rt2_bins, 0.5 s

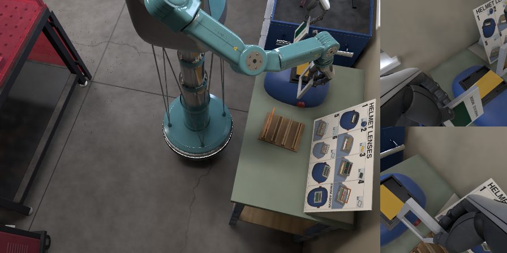R 510 -113 1113, -42 -4 -91, 91 2 -42, 0, tips 15 40 123, 21 52 125, 5 52 125. L 472 163 1128, -32 -30 -90, -95 9 31, 2, tips 15 -37 124, 20 -54 125, 5 -54 125. Base. Camera 281 -877 2244, -15 38 -91, 97 24 -6

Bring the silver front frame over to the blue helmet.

0 128 125 128 128 128 128 255 128 128 128 129 129 129 128 128 128 128 128 128 128 128 128 255 127 129 128 128 127 129 128 127 130 128 128 128
